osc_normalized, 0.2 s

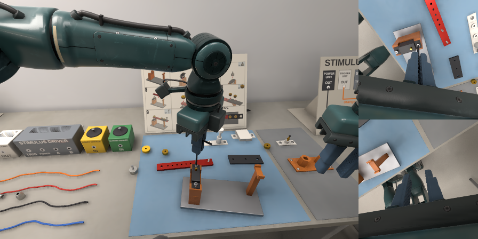R 278 -318 1040, -1 0 -100, -36 -93 1, 26. L 381 -80 1014, 0 0 -100, 75 -66 -1, 3. Base. Head -6 37. Camera 116 -9 1301, 79 -8 -61, -10 -100 0

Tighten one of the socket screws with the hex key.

[0.000, 0.000, 0.000, 0.000, 0.000, 0.000, 0.52, 0.000, 0.000, -0.006, 0.000, 0.000, 0.004, 1.00, 0.000, 0.000, 0.000, 0.000, 0.000]
